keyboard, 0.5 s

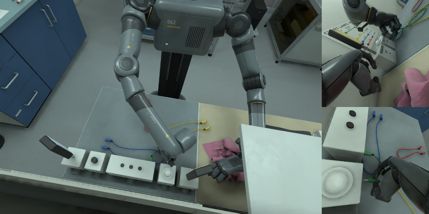R 93 765 168, 28 91 -31, -72 41 56, 0, tips 17 34 107, 25 54 109, 6 45 63, -14 43 56. L 285 719 77, -32 82 -47, 90 41 11, 11, tips 17 -27 108, 26 -66 109, 6 -44 75, -13 -40 67. Base. Camera 793, 6 86 50, 100 -7 0

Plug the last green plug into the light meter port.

R> a1 s10 i1 q4 thumb 0 -2 1 index 0 1 1 L> x1
